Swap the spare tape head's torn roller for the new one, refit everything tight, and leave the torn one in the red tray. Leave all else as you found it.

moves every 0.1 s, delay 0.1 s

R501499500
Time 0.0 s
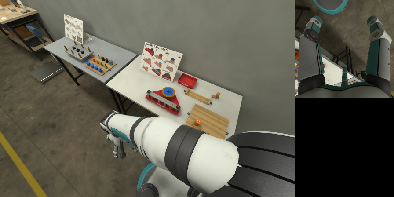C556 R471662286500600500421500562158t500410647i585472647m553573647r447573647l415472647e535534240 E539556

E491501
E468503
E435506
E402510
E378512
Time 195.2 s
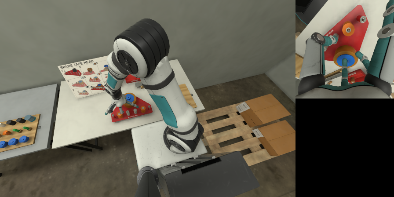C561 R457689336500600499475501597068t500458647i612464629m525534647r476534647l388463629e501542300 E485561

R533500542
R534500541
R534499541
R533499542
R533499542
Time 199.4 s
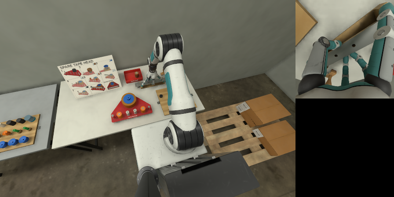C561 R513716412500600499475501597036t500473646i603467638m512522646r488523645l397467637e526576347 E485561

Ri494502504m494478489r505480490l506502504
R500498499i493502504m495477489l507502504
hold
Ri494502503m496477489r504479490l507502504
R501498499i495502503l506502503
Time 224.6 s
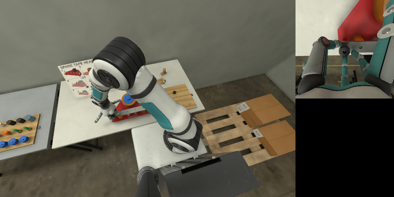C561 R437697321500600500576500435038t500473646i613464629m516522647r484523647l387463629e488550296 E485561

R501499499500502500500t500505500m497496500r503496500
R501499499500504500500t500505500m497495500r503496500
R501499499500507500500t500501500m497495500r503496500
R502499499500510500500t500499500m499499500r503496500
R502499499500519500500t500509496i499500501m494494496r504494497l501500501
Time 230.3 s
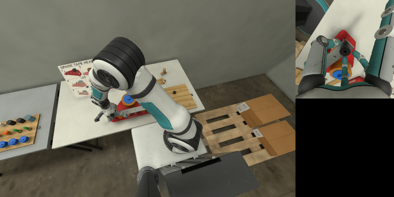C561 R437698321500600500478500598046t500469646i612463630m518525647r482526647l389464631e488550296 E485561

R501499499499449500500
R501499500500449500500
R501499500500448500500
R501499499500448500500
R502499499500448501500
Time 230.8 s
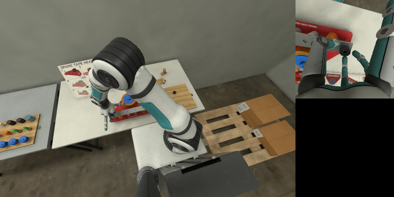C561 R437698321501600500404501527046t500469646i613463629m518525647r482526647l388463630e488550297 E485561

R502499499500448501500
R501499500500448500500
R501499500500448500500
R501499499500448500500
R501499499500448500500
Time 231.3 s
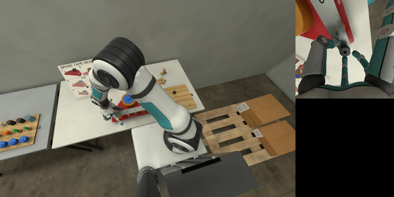C561 R437698321500600500418500442046t500469646i613463629m518525647r482526647l388463630e488550297 E485561

R501499499500448500500
R502499499500448500500
R502499499500448501500
R501499500500449501500
R501499500501449500500
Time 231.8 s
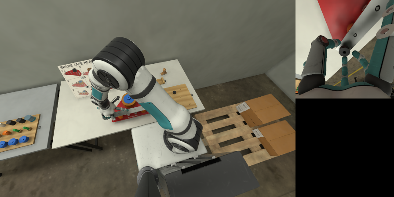C561 R437698321500600500503500400046t500469646i613463629m518525647r482526647l388463630e488550296 E485561

R501499499501448500500
R501499499500457500500
R501498500500471500500
R502499500500485500500
R502499499
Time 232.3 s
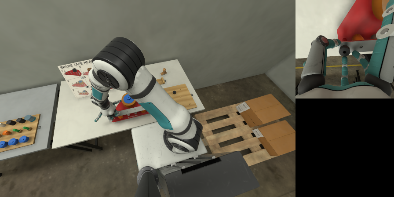C561 R437698321500600501575500434046t500469646i613463629m518525647r482526647l388463630e488550296 E485561

R501499499500499501500
hold
hold
R501499500500501500500r501499500l499500499
R501499500500502500500t500504500m497497500r503496500
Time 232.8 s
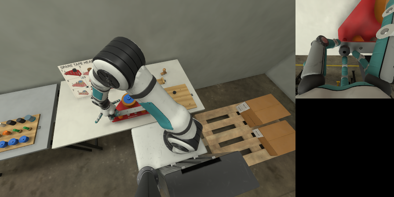C561 R437698321499600501578501438046t500469646i613463629m518525647r482526647l388463630e488550296 E485561

Rt500505500m497496500
R502499499500502500500m497496500r503495500
R502499499500502500500t500505500m497496500r503495500
R501499499500502500500t500505500m497496500r503495500
R501499499500502500500t500505500m497496500r504495500
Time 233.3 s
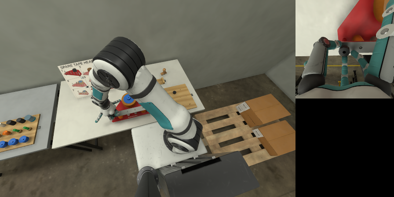C561 R437698321500600500576501435035t500474646i613463629m515521647r485521647l389464631e488550296 E485561

R501499499500503500500t500505500m497495500r504495500
R501499499500507500500t500499500m497495500r501499499
R501499500500511500500t500502499m499499499r502497498
R501499500500520500500t500516491i497501502m491489492r509487491l500500499
R501499500500529500500t500529481i494502505m485481484r515477484l502501502
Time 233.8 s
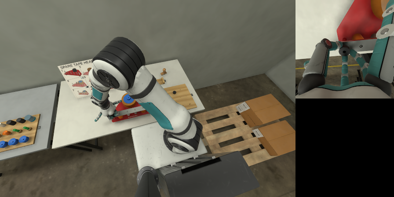C561 R437698321500600500569500427028t500477647i613463629m513517648r488518647l389464631e488550296 E485561

R501499499500540500500t500534475i494502505m481476479r518472478l505502505
R501498499500548500500t500535473i494502505m480474477r519470475l506502505
R501498500501551500500i494502505l506502505
R501498500501551500500i494502505l505501504
R501498500500551500500i494502504l504501503
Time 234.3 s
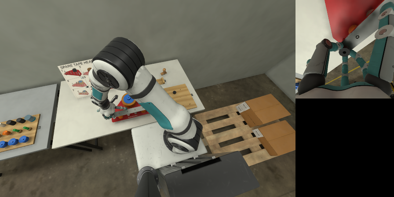C561 R437698321500600501489501401024t500480645i604466636m511516646r489517646l397467638e488550296 E485561

R501498500500551500500t500534474i494502504
R501498500500551500500i493502504
R502498500501551500500i493502504r518469475
R502498500501552500500
R502498500500552500500i495502503
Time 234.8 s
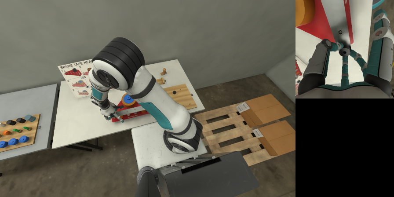C561 R437698321500600500417501444024t500480645i596469642m512516646r489517646l400467640e488550297 E485561

R502498500500552500500
R502498500500553500500
R502497500500553500500
R502497500500554500500
R502498500500554500500
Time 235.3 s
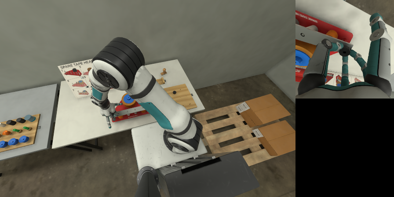C561 R437698321500600500408500539024t500480645i591471645m512516646r489517646l400467640e488550297 E485561

R503498500500552500500i499500500r517469475
R503497500500551500500
R502497499500551500500
R502497499500552500500
R503497499500552500500
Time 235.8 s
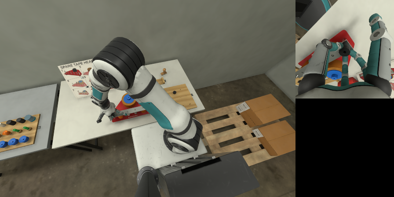C561 R437698321500600500481500598024t500480645i590471645m512516646r489517646l400467640e488550297 E485561

R503497499500551500500
R503497499500551500500
R502497499500551500500i499500500m480475477r516469475
R502497499500551500500
R502497499500552500500
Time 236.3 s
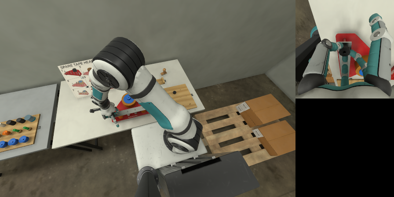C561 R437698321500600500577500564024t500480645i589471645m511516646r489517646l400467640e488550296 E485561

R502497499500552501500
R502497498500550501500
R502497498500539500500
R502497499500526500500
R501497499500513500500
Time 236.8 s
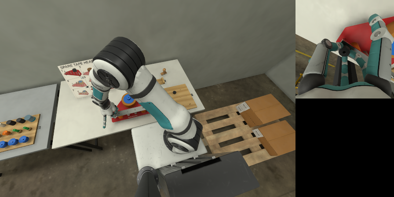C561 R437698321499600500599501489024t500480645i589471645m511516646r488516646l400467640e488550296 E485561

hold
hold
Rt500528480m485479483r515475481
R501497498500499500500t500512494m494491495r506489494
R501497498500498500500t500499500m500500501r500500501
R501497499500498500500m500501500r500501500
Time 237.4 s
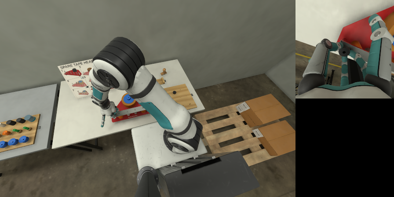C561 R437698321500600500598500478025t500479646i589471645m511517646r487517647l400467640e488550296 E485561

R501498499501496500500r500500499
R501499499501492500500t500500499m500500499r500500499
R502499499500482500500t500498499i502500499m501502499r498502499l499500499
R502499499499471500500t500493500i508497496m505505499r495506499l496499497
R502499500500460500500t500490500i516495491m507508499r494508499l492497493
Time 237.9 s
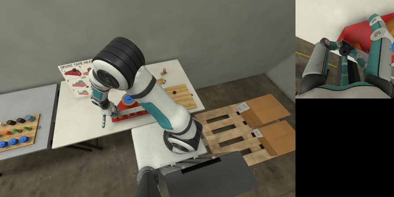C561 R437698321500600500600500499031t500476646i589471645m512519646r486519647l400468640e488550297 E485561

R501499500500452501500m506506500r496506500l492497494
R501499499500449501500t500497501i513496491m503503501
R501499499500448500500i510497492l490497491
R501499499500448500500i508498493l493498494
R501499500500448500500t500501500l494498494
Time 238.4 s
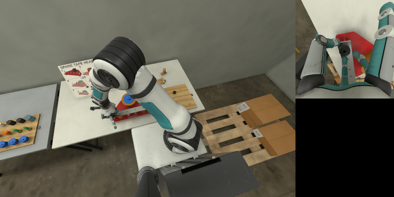C561 R437698321500600500562500579047t500468647i609465633m518526646r481525646l392465634e488550297 E485561

R502499500500448500500i503499498l496499496
R502499499500448500500l497499497
R501499499500448500500l496499496
R501499499500448500500l496499496
R501499499500448500500
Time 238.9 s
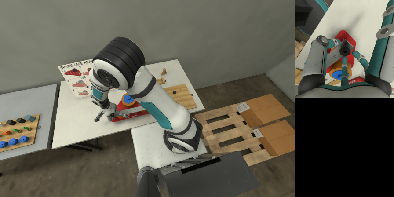C561 R437698321500600500478500598047t500468647i613463629m518526646r481525646l390464632e488550297 E485561

R501499499500448500500l498499498
R501499500500448500500
R502499500500449500500
R502499499500449500500l496499496
R501499499500448500500
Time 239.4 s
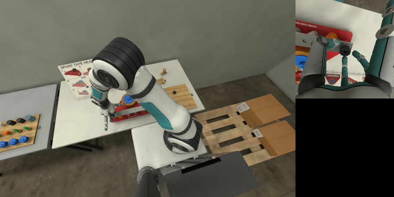C561 R437698321500600500407501536047t500468647i613463629m518526646r481525646l390464632e488550297 E485561

R501499499500448500500
R501499499500448500500
R501499499500448500500
R501499500500448500500
R502499500500448500500
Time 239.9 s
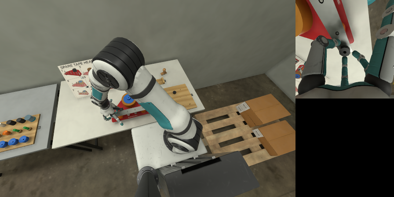C561 R437698321501600500418501442047t500468647i613463629m518526646r481525646l389464631e488550296 E485561

R502499499500448500500
R501498499500448500500
R501498499500448501500
R501499500500448501500
R502499500500449500500
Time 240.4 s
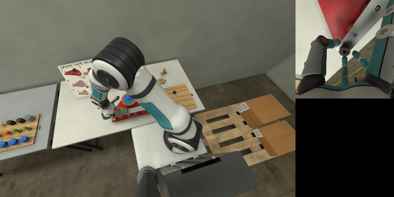C561 R437698321500600500503500400047t500468647i613463629m518526646r481525646l389464631e488550296 E485561

R501499499500449500500
R501499499500458500500
R501499499500471500500
R501499500500484501500
hold
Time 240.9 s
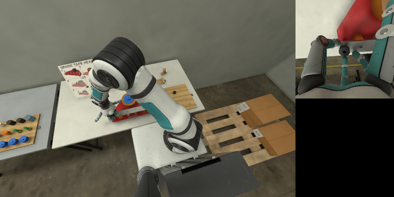C561 R437698321500600500577500436047t500468647i613463629m518526646r481525646l389464631e488550296 E485561

hold
Rt500501500l498499498
R501499499500501500500t500504500m498497500r502497500
R501499499500502500500t500505500m497496500
R502499499500502500500t500505500r503497500
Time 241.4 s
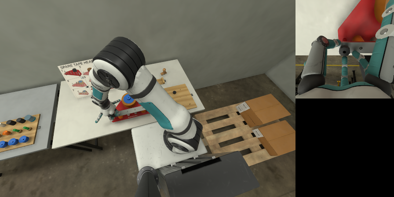C561 R437698321500600500577500437044t500471647i613463629m517524647r482524646l389464631e488550297 E485561

R502499499500502500500t500505500m497496500r503497500
R501499500500502500500t500505500m497496500r503497500
R501499500500502500500t500505500m497496500r502496500
R501499499500503500500t500505500m497496500r502496500
R501499499500507500500t500501500m497496500r502496500
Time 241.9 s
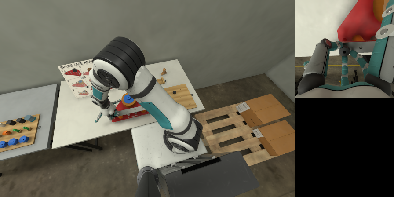C561 R437698321500600500575500434030t500478647i613463629m513519647r486520646l389464631e488550297 E485561

R502499499501511500500m499498500r503496500
R502499499501520500500t500508496m496494497r503496498
R501499499500530500500t500523487i497501503m489485489r511485490l501500501
R501499500500540500500t500534476i494502505m483477481r516477482l504501504
R501499500500547500500t500537470i494502505m480473476r518473477l507502506
